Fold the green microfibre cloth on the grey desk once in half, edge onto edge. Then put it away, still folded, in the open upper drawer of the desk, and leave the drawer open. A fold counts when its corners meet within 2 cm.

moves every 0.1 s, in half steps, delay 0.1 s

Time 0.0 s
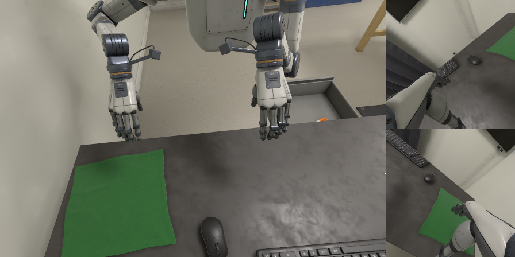C552 R445621353501600500507500400096t515488623i521606624m504606625r487607622l472604602e412578438 L532613343500600501494499600096t515512623i521394624m504394625r487393622l472396602e565612400

hold
Le517496491
Le541486476
Le556478467
Le558472465
Le554468465
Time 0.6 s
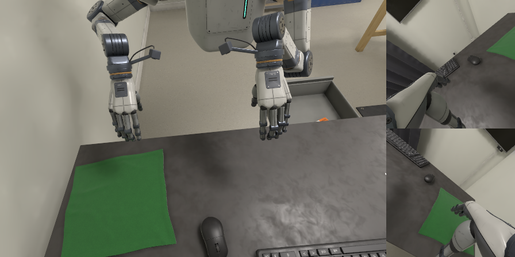C552 R445621353501600500507500400096t515488623i521606624m504606625r487607622l472604602e412578438 L532613343500600501494499600096t515512623i521394624m504394625r487393622l472396602e573610395

Le552464465
Le548460467
Le544458466
Le542454468
Le538452470
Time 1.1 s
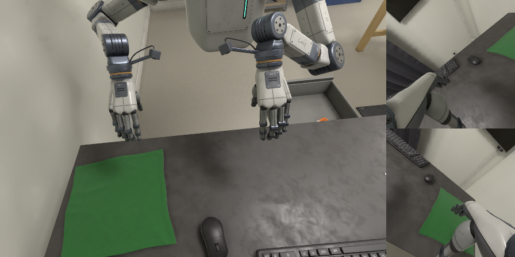C552 R445621353501600500507500400096t515488623i521606624m504606625r487607622l472604602e412579438 L532613343500600500494500600096t515512623i521394624m504394625r487393622l472396602e587599386

L500500500e536448470
Le532446472
Le527444473
Le524442473
Le519442475
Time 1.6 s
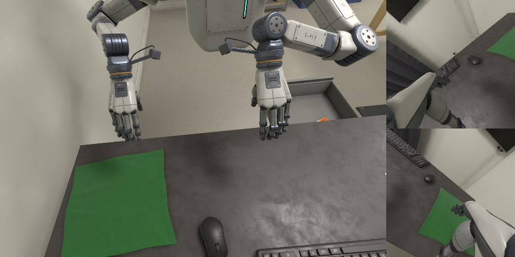C552 R445621353501600500507500400096t515488623i521606624m504606625r487607622l472604602e412578438 L532613343500600500494500600096t515512623i521394624m504394625r487393622l472396602e596585378

Le513438477
L500500502e511436479
Le507436480
Rt500503501i500497501m500496500r500497500l500498501 Lt500497501i500503501m500504500r500504500l500502501e507436482
R500498492500494500500t500512501i500488501m500488500r500488500l500491505 L502494502502502500500t500489501i500512501m500512500r500512500l500509505e507452490
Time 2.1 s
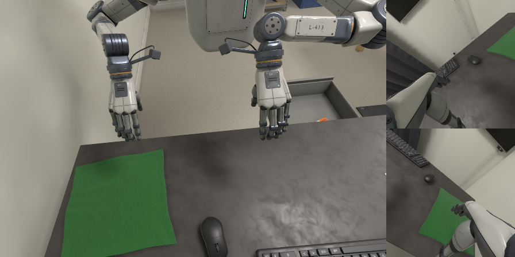C552 R445621353501600500507500400096t515488623i521606624m504606625r487607622l472604602e412579438 L532613343500600500494500600096t515512623i521394624m504394625r487393622l472396602e600568371

R503492484500486500500m500488500r500488500l500492504 L504490506502504500500t500488501m500512500r500512500e508470498
R503488476500480500500t500513500i500488500m500488500r500489500l501493503 L508484508500508500500t500487500i500512500m500512500r500512500
R504486470500476500500t500511500i500490500m500488500r500488500l501489503 L509480511498510500500t500489500i500510500m500512500r500512500l501511503
R506486466500474500500t500512500i500488500m500488500r500488500l500487502 L509478513498510500500t500488500i500512500m500512500r500512500l501511502
R506486462500474500500t500514500i500489500m500488500r500488500l499488501 L509478513500510500500t500486500i500511500m500512500r500512500l500512501
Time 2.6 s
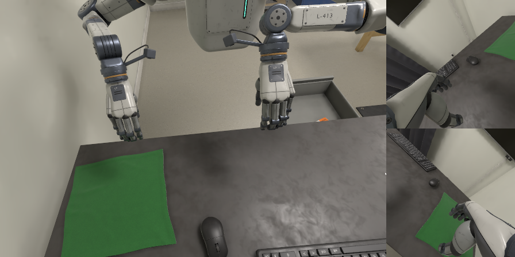C552 R446618347500600500523500403067t515506624i521588626m504588625r488589622l473588609e409574432 L534609345500600500500500600067t515495624i521412626m504412625r488412622l473410609e603559371

R506488462498480500500t500512500i500489500m500488500r500488500 L509484513500506500500t500488500i500511500m500512500r500512500l500509499
R506492466498488500500t500505500i500494500m500493500r500493500 L509492511500504500500t500490500i500506500m500507500r500506500l499509499
R503496478t501507499i500495499m500498499r500494500l500496499 L506496508t500493499i500505499m500502499r500506500l500505500
Rt500499500i500497500m500498500l500499500 Lt500501500i500503500m500502500r500502500l500503500
R500500498500500500500t500503500i500497500m500497500r500497500l500497500 Lt500494499i500505500m500503500r500503500
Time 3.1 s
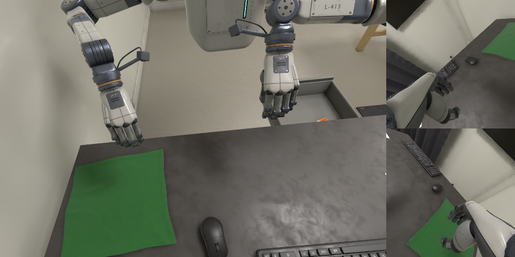C552 R447616339500600500536500407041t515519624i521575625m504576625r488575622l472577609e405565421 L536606348500600500504500600039t515479624i521425625m504424625r488425622l472424609e606557374

Rt500513498i500493499m500495500 Lt502478495i500513498m500508499
Rt500501500i500499500m500498500 Lt500496500i500503500m500501500
Rt501511498i500494499m500497499 Lt500505501i500498500m500500501
R500506502t500495501i500503501m500501500e500506502 L500506500i500493501m500498501e500502498
R500518500e500518502 L500518500e500514498
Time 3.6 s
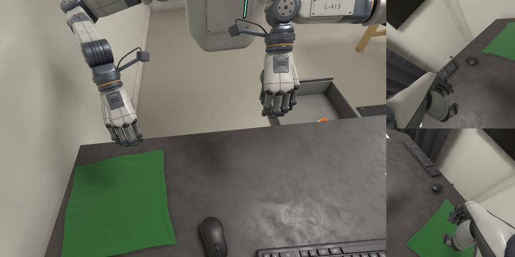C552 R447616339500600500536500407028t516527623i521569625m504571625r488573622l472575609e404565420 L536606348500600500504500600030t515474624i521430625m504428625r488427622l472425609e606557374

R500532500e500532500 L500532500e500530500
R500544500i500501500e500538500 L500544500e500542500
R500554500e500542500 L500552500e500550500
R500548498e500542500 L500548500e500546500
R500540500e500540500 L500540500e500540500
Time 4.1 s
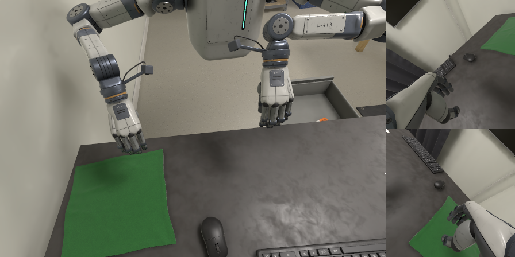C552 R447627340500600500536500407035t515522624i521572625m504573625r488573622l472575609e404573420 L536617348500600500504500600036t515478624i521428625m504428626r488427622l472425609e606566374

R500540502e500540500 L500540500e500540500
R500540500e500542500 L502540500e500542500
R500542498e500544500 L500544500e500544500
R500542500e500542500 L500542500e498542500
R500542500e500542500 L500542500e498542500
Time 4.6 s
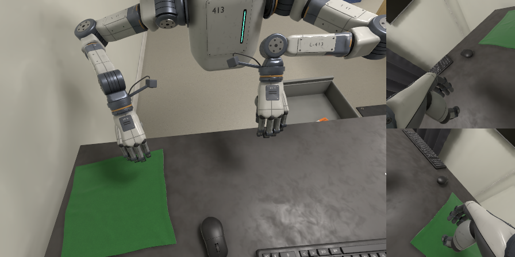C552 R447639339500600500536500407035t515522624i521572625m504573625r488573622l472575609e404585420 L536629348500600500504500600036t515478624i521428625m504428626r488427622l472425609e606578374

R500538500e500544500 L500538500e500540500
R500530500e500544502 L500530500e500534498
R500516500e500526502 L500516500e500520498
hold
hold
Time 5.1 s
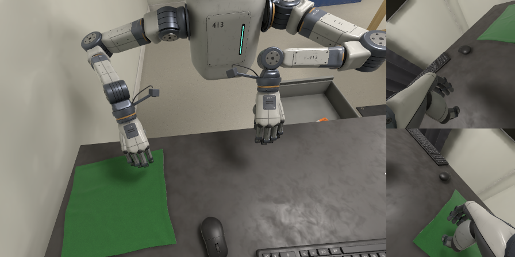C552 R447646339500600500536500407035t515522624i521572625m504573625r488573622l472575609e404596420 L536636348500600500504500600036t515478624i521428625m504428626r488427622l472425609e606587374

hold
hold
hold
R500512500
R498530498
R496542496
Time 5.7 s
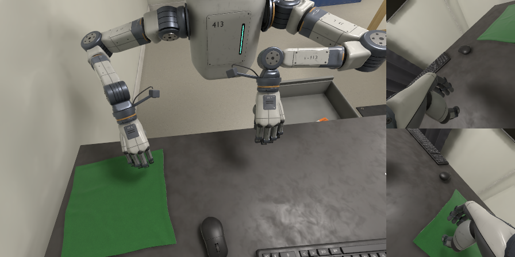C552 R447648339500600500536500407035t515522624i521572625m504573625r488573622l472575609e404595420 L536636348500600500504500600036t515478624i521428625m504428626r488427622l472425609e606587374

R496550496
R498546498498500502500
R500536500
R500522500500500500500
R500510500
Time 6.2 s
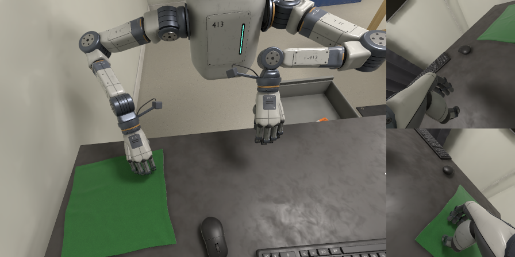C552 R447659339500600500536500407035t515522624i521572625m504573625r488573622l472575609e404594417 L536636348500600500504500600036t515478624i521428625m504428626r488427622l472425609e606587374

R500506500
R500506500
R500504500
R500504500
hold
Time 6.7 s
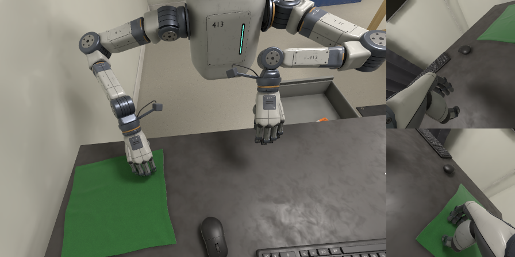C552 R447661339500600500536500407035t515522624i521572625m504573625r488573622l472575609e404594417 L536636348500600500504500600036t515478624i521428625m504428626r488427622l472425609e606587374

R500502500
hold
R500500500
hold
R500502500
R500504500
R500504500
R500506500
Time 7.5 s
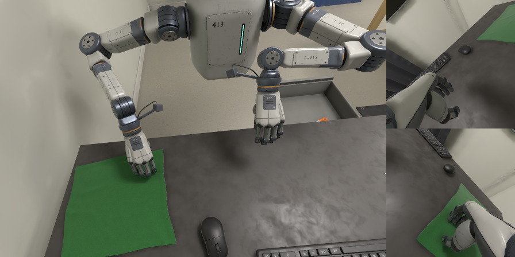C552 R447662339500600500536500407035t515522624i521572625m504573625r488573622l472575609e404595417 L536636348500600500504500600036t515478624i521428625m504428626r488427622l472425609e606587374

hold
Rt500499500
hold
Ri500501500m500500501
Rt499500500
R508504504500502500500
R520504509500506500500
R535504514502510500500i500501500
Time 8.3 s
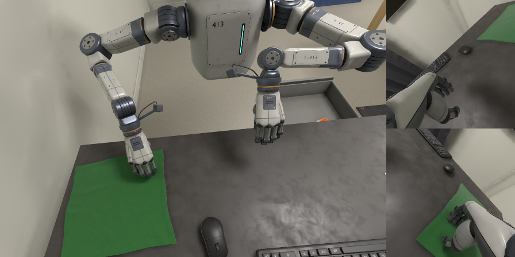C552 R447662339500600499535500406035t514521624i521572625m504572625r488573622l472575609e405596417 L536636348500600500504500600036t515478624i521428625m504428626r488427622l472425609e606587374

R547504517502514500500t501500500
R555504517502516500500
R557504519502516500500m500501500
R555504519500514500500i501501501
R555504519500514498500t501499501
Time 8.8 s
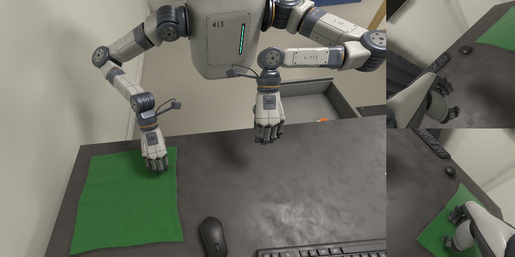C552 R460662342499600500523500403036t514522624i521572625m504572625r488573622l472575609e409609418 L536636348500600500504500600036t515478624i521428625m504428626r488427622l472425609e606587374

R549504517502514498500
R537504512502510500500t502499501
R522504507502506500500t502499500
R510504505i500501500
R504504502
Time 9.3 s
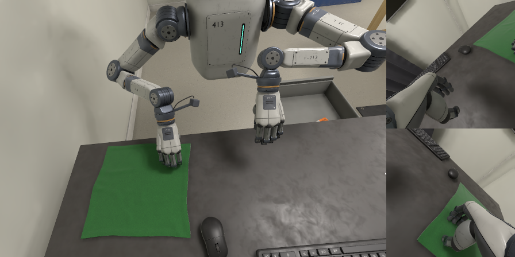C552 R470661346500600500513500401036t515522625i521572626m504573625r488573622l472575609e417621416 L536636348500600500504500600036t515478624i521428625m504428626r488427622l472425609e606587374

hold
hold
R494490500 L486500493
R484466495 L467500484
R465448488 L445502473
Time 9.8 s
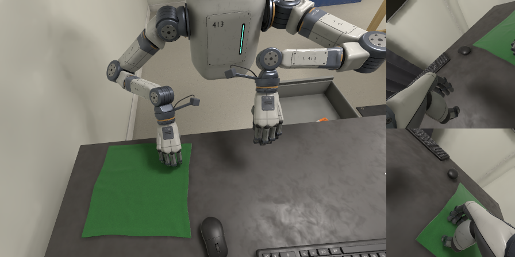C552 R470660346500600501513501401037t516521625i521573626m504573625r488573622l472575609e417621416 L534636347500600500504500600036t515478624i521428625m504428626r488427622l472425609e605587373

R445440481t499500500i500499500 L428504464
R427448476 L422506462500498498500
R413466471 L426510464500496500500
R410480469 L432514466e429502474
R406486469 L434514468498496500500
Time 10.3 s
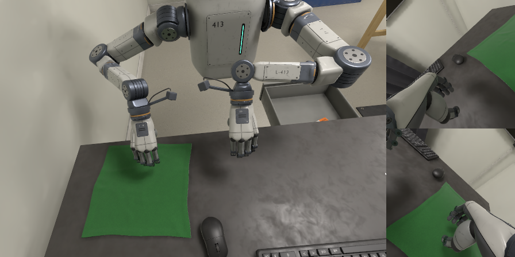C552 R451647340500600501513501401036t515521625i521572626m504573625r488573622l472575609e408605417 L515638337500600501502499600036t515478624i521428625m504428626r488427622l472425609e586590362

R404490467498500500500 L434514468498496500500
R404494469 L436514468500496500500
R406494469 L440514469500496500500
R406494469 L438514471
R406494469 L438514471498496502500
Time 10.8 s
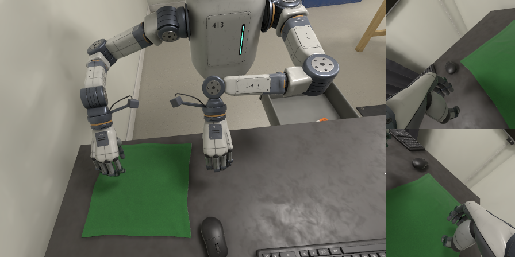C552 R425645331500600500513500401036t515521625i521572626m504573625r488573622l472575609e406602420 L497642329501600501499499600036t515478624i521428625m504428626r488427622l472425609e567591358

R406494469 L438514469
R419496474 L445512473e442500507
R439496479 L459510480498498500500e454496507
R463496488 L477506489
R484500495
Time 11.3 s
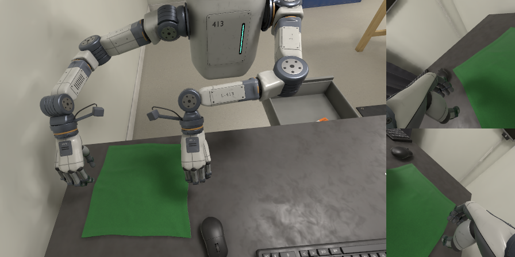C552 R404644323500600500513500401036t515521625i521572626m504573625r488573622l472575609e405595414 L483646322501600500497500600036t515478624i521428625m504428626r488427622l472425609e550592360

L498500500
R500500500500502500500
L500500500
hold
R504510500 L492508500
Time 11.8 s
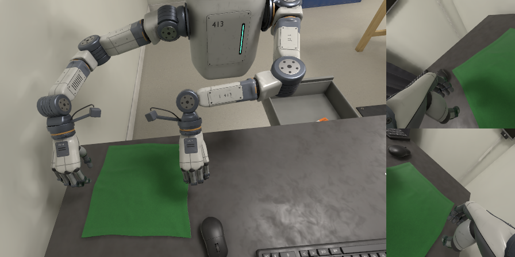C552 R403644323500600500513500401036t515521625i521572626m504573625r488573622l472575609e405594413 L482646322501600500496500600036t515478624i521428625m504428626r488427622l472425609e549592360

R506524500 L478522499
R510538499 L464536500502500502500
R512550499 L454544501
R512554499 L460546500
R508554500 L474548501
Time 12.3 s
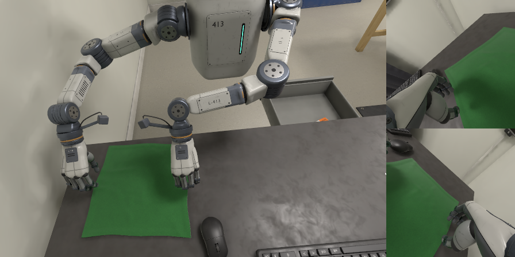C552 R406653323500600500512500401036t515521625i521572626m504573625r488573622l472575609e405598413 L474654322500600501496499600036t515478624i521428625m504428626r488427622l472425609e541596363

R504546500 L488542501
R502536500 L496532500
R500524500 L498522500
R500514500 L500514500
R500512502 L500510500
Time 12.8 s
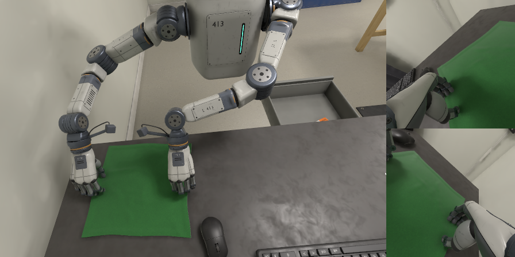C552 R407662323500600499512499401036t515521625i521572626m504572625r488573622l472575609e407604412 L471662322500600500496500600036t515479624i521428625m504428625r488427622l472425609e536601367

R500510502t500501500i500501500
L500508500m500499500
hold
Ri500502500
hold
Lm500499501
Rt500502500
Rt500503499i500501500m500499500r500498500 Lt500499500i500500501r500501500l500502500
Rt500506500i500496500m500495500r500495500l500496500 Lt500495500i500504500m500504500r500505500l500505500
Rr500495500 L500506500l500506500
Ri500496500r500495500l500495500 Li500506500m500505500r500505500l500505500
Rt500505500i500495500m500495500r500495500l500495500 Lt500496500m500504500r500505500l500505500
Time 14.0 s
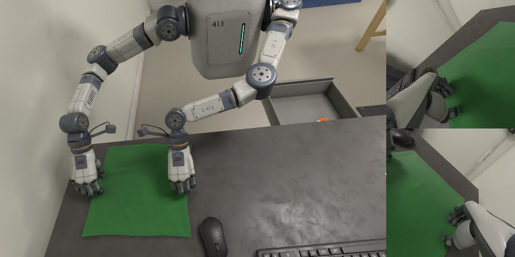C552 R407662323500600499512499401030t515524624i521570625m504569625r488569622l472572609e408604412 L471662322500600500496500600031t515477624i521430625m504431625r488431622l472429609e535601367

Rt500505500r500495500l500495500 Lt500496500i500505500m500504500r500505500l500505500
R500508502t500506500i500496500m500495500r500495500l500495500 Lt500496500i500506500m500504500r500505500l500505500
Rt500506500i500495500m500495500r500495500l500494500 Lt500495500i500506500m500504501r500505500l500505500
Rt500506499r500495500l501494500 Lt500495500i500506500m500504501r500505500l500505500
Rt500506499i500495500m500495500r500495500l501494500 Lt500495500i500506500m500504500r500505500l500505500
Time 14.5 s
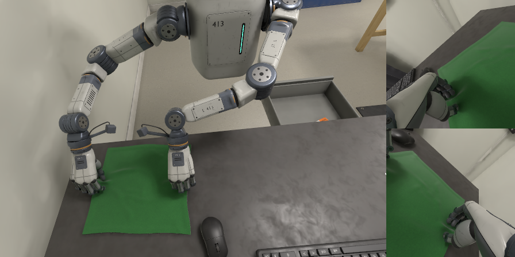C552 R407662323500600499512499401019t515529625i521564625m504563625r488561622l472565610e408604412 L471662322499600500496500600020t515472624i521438626m504437625r488438622l472436609e535601367

Rt500506500i500495500m500495500r500494500l500494500 Lt500495500i500506500m500505500r500505500l500505500
Ri500495500r500494500l500494500 Lt500495500i500506500m500505500r500505500l500505500
Rt500504500i500495500m500495500r500494500l500494500 Lt500494500i500507500r500505500l500505500
R500510504t500506500i500495500m500495500r500494500l500494500 Lt500493500i500507499m500505500r500505500l501505500
Rt500506500i500494500m500495500r500494500l500494500 Lt500496499i500509498m500505500r500505500l501505500
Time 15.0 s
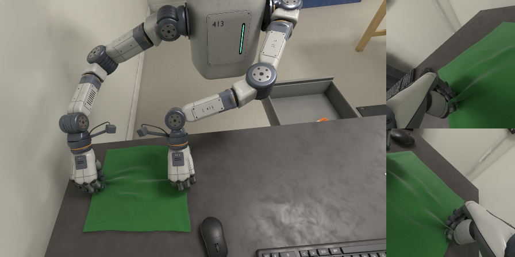C552 R407662323500600499512499401006t515536625i521557626m504556625r488553622l472555610e408604412 L471662322499600500496500600009t515468625i521444627m504443625r488446622l472444609e535601367

Rt500507500i500494500m500495500 Lt501497499i500505499m500505500r500506500l500505500
R498510504t500502499i500493499m500494500 Lm500506500l500504500
Ri500492498m500493499 Lm500506499
R498510504t501517494i499490496m500495497 Lt501494499i500504499m500504499
R500510504t504536486i498483493m501492495 Lt503476492i499514495m500505497
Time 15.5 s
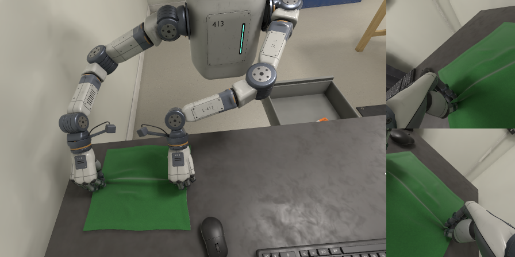C552 R407662322500600499512499401002t515534626i521552626m504552627r488547622l472549610e408604412 L471662322499600500496500600006t513469625i521447626m504449626r488453622l472451609e535601367

Rt507550473i497476487m501488492 L502506502t506460482i497523489m501509494
Rt507551470i497473486 Lt509451472i496528485m501512492
Rm502486492 Lt509453473i495525486
L502508500
hold
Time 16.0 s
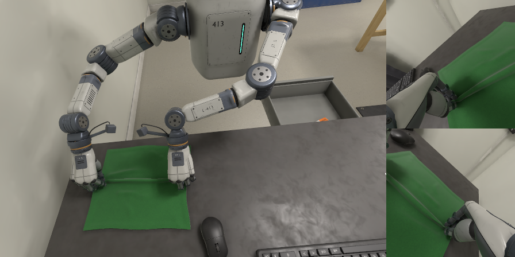C552 R407662323500600499512499401000t515538626i521553626m501552625r488547622l472549610e407604412 L471662322499600500497500600000t512465624i522452625m506448626r488453622l472451609e535601367

R500508502i497472485 Lm499515492
L500506498
hold
R500510502 L500508500
L500508500
L500506500
R502508502
hold
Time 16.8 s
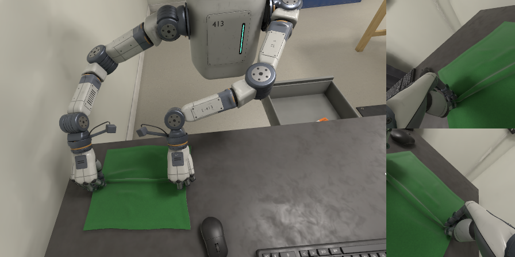C552 R407662323500600499512499401000t515539625i521553626m501552625r488547622l472549610e408604412 L471662322500600500496500600000t512465624i522452625m507448626r488453622l472451609e535601367

L498508500
R502510502
L500506500
R502510502502500500500 L500506500
hold
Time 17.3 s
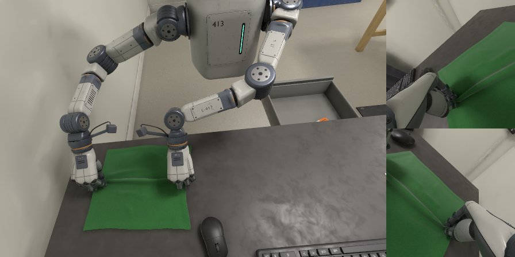C552 R407662323500600499512499401000t515539625i521553626m501552625r488547622l472549610e407604412 L471662322500600500496500600000t512465624i522452625m507448626r488453622l472451609e535601367

hold
R501486510502498500500 L500484508500506500500e514504495
R501460520502496500500 L499458516500514500500e527498487
R501430524500494500500 L501430524500520500500
R504416530502492498500 L502416532500522500500
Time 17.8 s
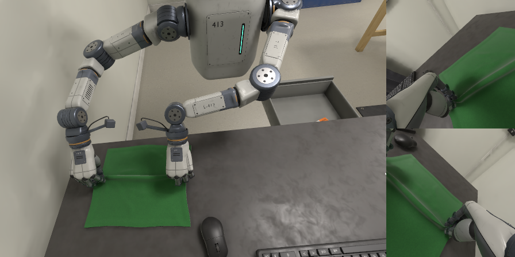C552 R407656326500600500514500401000t515539625i521553626m501552625r488547622l472549610e406600415 L470656324500600500503500600000t512465624i522452625m507447626r488453622l472451609e538601366

R508418538504490498500 L508418544502518498500e533460478
R509422549504492500500 L511424555504514498500e525458481
R511430557506494500500 L513432563e517464487
R515438561508494500500 L514438569506500498500e513450489
R519442563508494500500 L518442575508498498500e507432490
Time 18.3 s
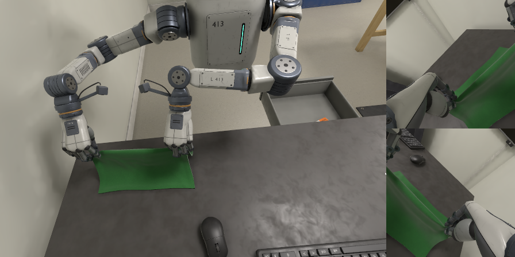C552 R410635338499600503521503402000t515539625i521553626m501551625r488547622l472549610e406600424 L473635339500600502516498599000t512465624i522452625m507447626r488453622l472451609e546592361

R520446567508494500500e505504512 L520448577508496498500e506418494
R522454571508494500500e511520523 L522456579508494498500e502416500
R524464573508496500500 L524464581508496498500e496422508
R526474578508496500500 L525476588510496497500e497422512
R530488582510496501500 L529490588512496497500e497440512
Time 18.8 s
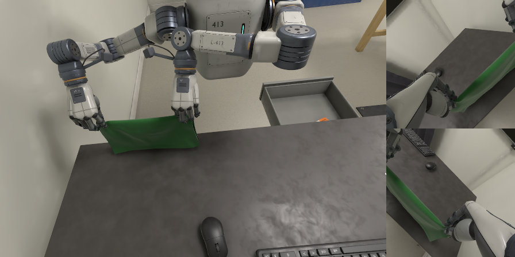C552 R415622357498600508526509404000t515539625i521553626m501551625r488547622l472549610e409606431 L479622360500600508512492599000t512465624i522452625m507448626r488453622l472451609e547571360

R531506586512498503500e525520549 L529506588512498499500e493458512
R531518584512500503500e529514562 L529518584510500499500e491472510
R526518570510500501500e529514552 L526520570508500498500e490488507
R519514549506500500500e524514533 L517514547506500498500
R511508525504500500500 L509508525
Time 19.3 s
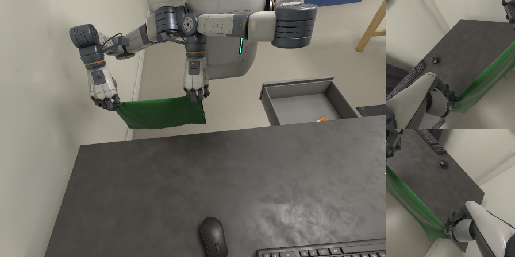C552 R423624378495599516526517405000t515539625i521553626m501551625r488547622l472549610e416612445 L486625382501599516511484598000t512465624i522452625m507448626r488453622l472451609e545560363

hold
L500500500502500500500
R500502500
hold
L500500500
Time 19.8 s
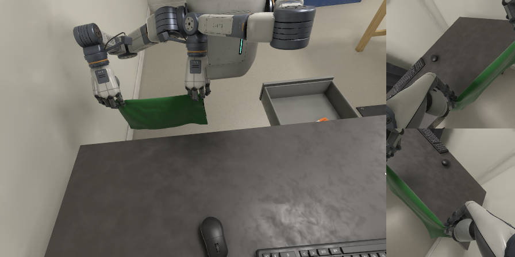C552 R424625381495598517526518405000t515539625i521553626m501551625r488547622l472549610e418613447 L487625384502598517511483598000t512465624i522452625m507448626r488453622l472451609e545561363

hold
R500510500 L500510500
R498528500 L500530500
R498548496 L502550496e494532494
R499564486 L503562488e503558486
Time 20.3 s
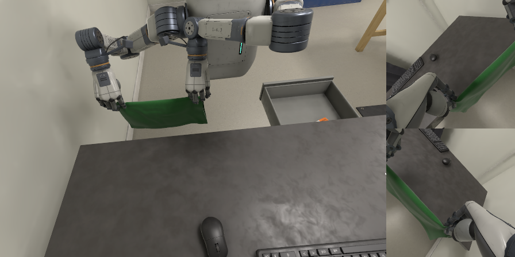C552 R424629380496598517526518405000t515539625i521553626m501551625r488547622l472549610e420614448 L487630384502599517511483598000t512465624i522452625m507448626r488453622l472451609e544562362

R500564468 L504562470e517574483
R503550446 L503550446500500498500e535574482
R504538430 L504540430
R504534424 L506534424500500500500e548572493
R504530420 L506530420e550590499
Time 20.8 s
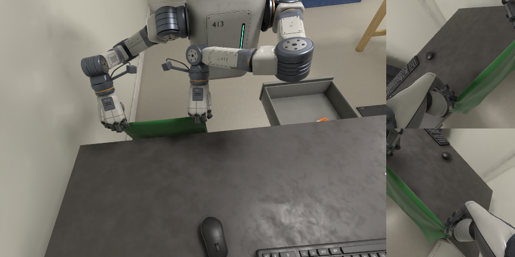C552 R424644367496598518526518405000t516539625i521553626m501551625r488547622l472549610e419615445 L488644371503598517511482598000t512465624i522452625m507448626r488453622l472451609e549578359

R504528418 L506530418e542582506
R504528418 L506528418e532564510
R504526420 L506528420e526540507
R504524422e482480433 L506526422e516524507
R504524426496500500500 L504524426
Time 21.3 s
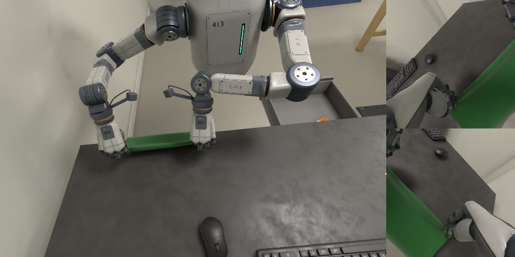C552 R426652346496598518526519405000t516539625i521553626m501551625r488547622l472549610e410609426 L489652350503598518511482598000t512464624i522452625m507448626r488453622l472451609e560598360

R504522434 L504522434
R501518442496500500500 L503518440496500502500
R501516448 L503516448
R503516454494500500500 L503516454496500502500
R502514464 L502512462496500502500
